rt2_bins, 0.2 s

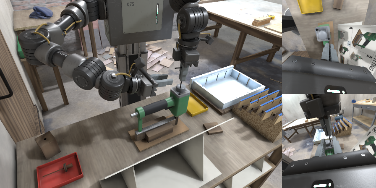R 577 -57 307, -14 97 -18, 99 14 0, 24. L 565 14 296, 0 0 -100, 99 -17 0, 3. Base. Camera 1093 -322 687, -75 25 -61, 31 95 1

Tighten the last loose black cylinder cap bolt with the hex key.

0 140 130 128 129 128 174 200 128 128 125 128 128 158 255 128 128 128
